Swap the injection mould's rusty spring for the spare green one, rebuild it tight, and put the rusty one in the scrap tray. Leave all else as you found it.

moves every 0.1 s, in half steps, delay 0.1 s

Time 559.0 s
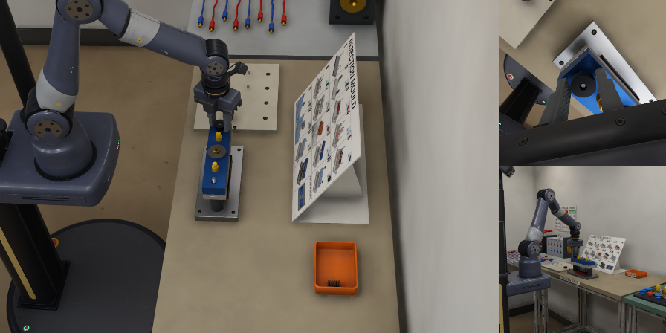C550 R468849578500600501595500470034e401738572

R499500499499390501500
R499500499500390500500
R497500500500390500500
R497498500500388500500
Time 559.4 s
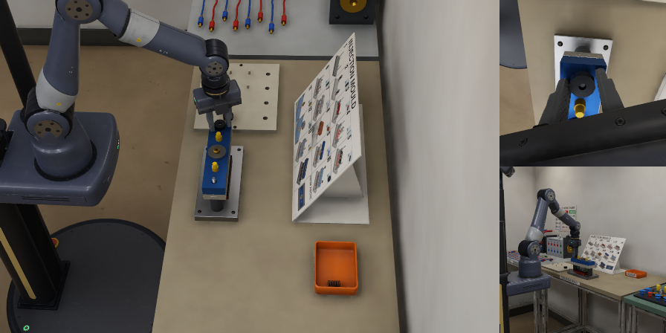C550 R468849578501600500587499550034e401738572

R500498500501388501500
R499498499501390501500
R499500499500390500500
R499500499500390500500
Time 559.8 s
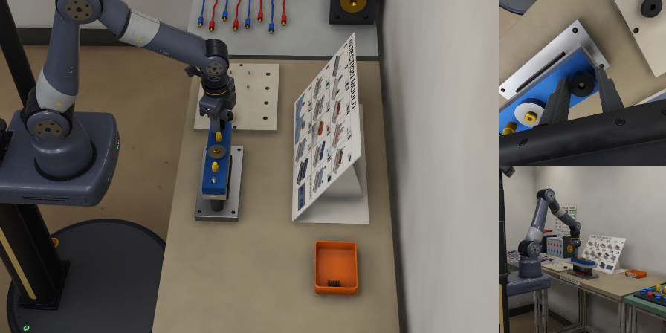C550 R468849578500600501530499595034e401738571

R499500499500390500500
R499498499500388500500
R499498499500390500500
R499500499500390500500
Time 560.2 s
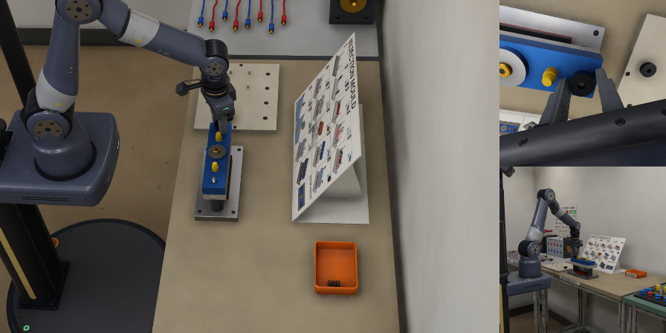C550 R468849578500600501441499581034e401738571

R499500499500390500500
R499498499500392500500
R500498500500390500500
R500500500500390500500
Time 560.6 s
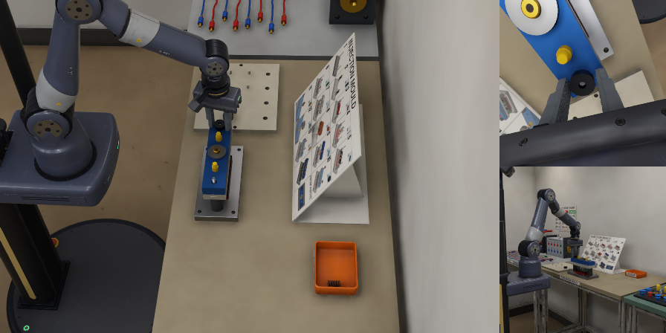C550 R468849578500600501401500510034e402738571

R499500499500390500500
R499498499500390500500
R497498500500392500500
R497500500500390500500
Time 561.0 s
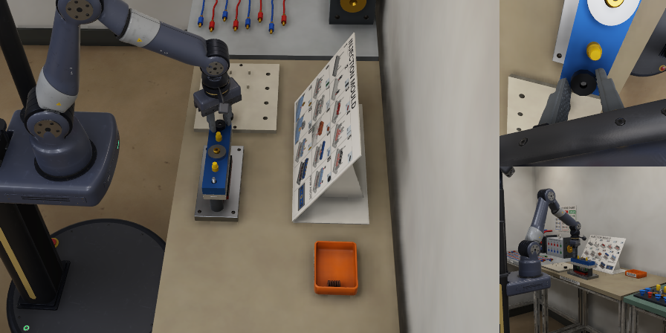C550 R468849578500600500425500433034e402739572

R499500499500388500500
R499498499500418500500
R499498499500464500500
hold
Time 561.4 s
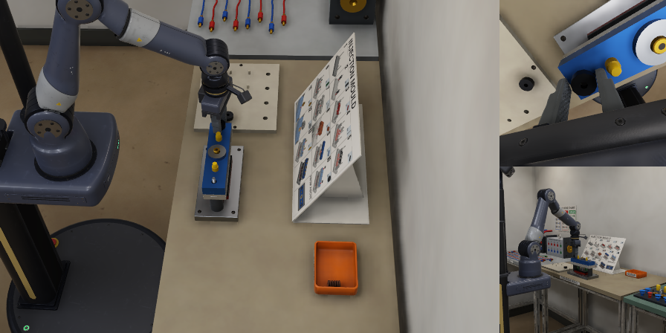C550 R468849578500600500474500403034e402739572

R499500499501500499488
hold
R499498499500500500500
hold
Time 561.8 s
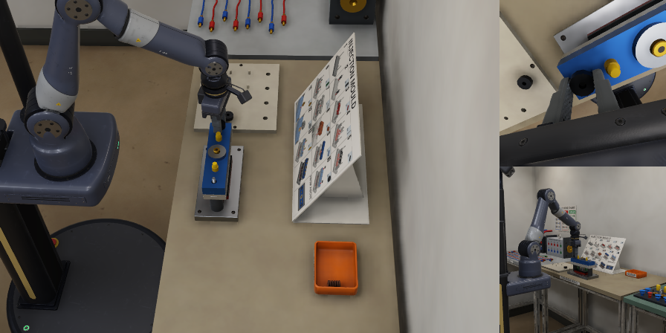C550 R468849578500600500475500403027e401738571

hold
R500498500500530500500
R500498500500574500490
R500498500500602500500
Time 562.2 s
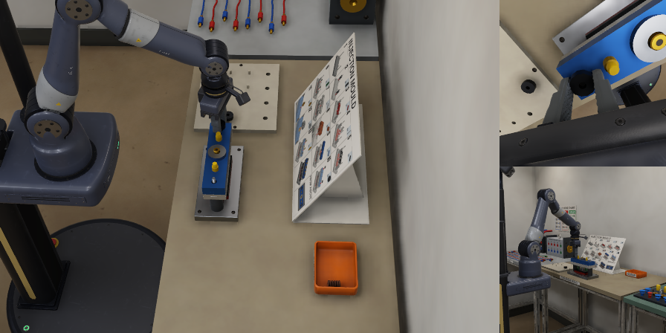C550 R468849578500600500459500409027e401738571

R500500500500610500500
R500500500499610499500
R500500500499612499500
R500500500500610500500
